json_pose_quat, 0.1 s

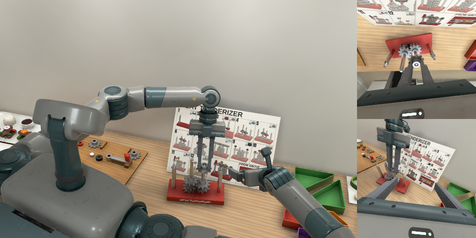R 608 -274 228, 65 53 -54, 63 -78 0, 128. L 623 -94 159, -31 -14 -94, 40 -91 0, 25. Base. Camera -460 -565 1169, 73 39 -57, 49 -87 2
{"right": {"position": [0.608, -0.274, 0.228], "rotation": [0.159, -0.828, -0.294, -0.450], "gripper": 0.128}, "left": {"position": [0.623, -0.094, 0.159], "rotation": [0.035, 0.963, 0.204, -0.170], "gripper": 0.025}, "base": [0.000, 0.000, 0.000]}

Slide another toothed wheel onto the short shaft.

{"right": {"position": [0.608, -0.273, 0.228]}, "left": {"position": [0.624, -0.094, 0.147], "gripper": 0.000}}
